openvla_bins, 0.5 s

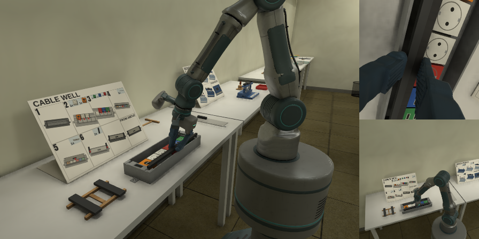R -26 101 925, -23 86 46, -81 -43 39, 18. Base. Camera 469, 0 -94 -34

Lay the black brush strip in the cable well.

127 130 130 128 128 128 25 128 128 128
